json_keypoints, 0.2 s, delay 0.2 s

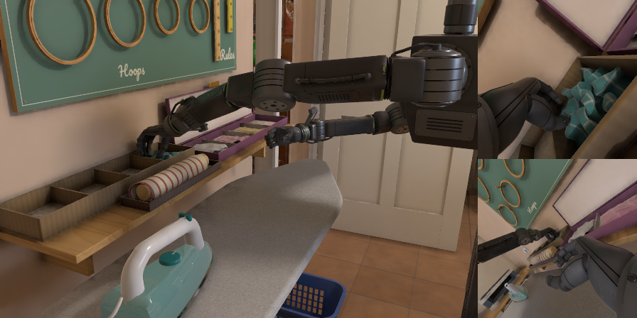R 515 -64 1037, -21 98 -4, 98 21 0, 25, tips 12 21 104, 17 58 105, 3 58 105, -11 59 102, -23 61 92. L 789 207 1014, 32 18 -93, -94 13 -30, 25, tips 13 -20 105, 17 -58 105, 4 -57 105, -10 -58 102, -23 -60 92. Base. Camera -1 1079 1366, 47 -83 -30, -87 -50 0
{"right": {"points": [540.1, -181.3, 1041.6, 493.2, -68.7, 1037.3, 537.3, -59.3, 1037.5], "thumb": [12.2, 20.5, 104.3], "index": [17.3, 58.2, 105.1], "middle": [3.5, 58.3, 105.4], "ring": [-10.6, 58.7, 101.9], "little": [-22.9, 60.8, 92.1]}, "left": {"points": [750.4, 185.5, 1126.0, 768.0, 210.0, 1007.7, 810.1, 204.0, 1021.1], "thumb": [13.0, -20.4, 104.8], "index": [17.5, -57.9, 105.0], "middle": [3.5, -57.4, 105.2], "ring": [-10.4, -58.1, 102.1], "little": [-22.7, -60.0, 91.8]}, "base": [0.0, 0.0, 0.000]}

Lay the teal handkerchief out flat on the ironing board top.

{"right": {"points": [540.2, -181.3, 1041.5, 493.4, -68.6, 1037.2, 537.3, -59.3, 1037.3], "thumb": [12.4, 21.1, 104.3], "index": [17.3, 57.8, 105.1], "middle": [3.5, 58.0, 105.3], "ring": [-10.6, 57.9, 101.9], "little": [-22.8, 61.0, 92.1]}, "left": {"points": [751.1, 184.9, 1119.9, 769.0, 209.5, 1001.7, 810.8, 203.6, 1015.1], "thumb": [12.8, -20.0, 104.7], "index": [17.5, -57.8, 105.0], "middle": [3.5, -57.3, 105.2], "ring": [-10.4, -58.5, 102.2], "little": [-22.8, -60.6, 91.8]}, "base": [-0.2, 0.1, 0.000]}
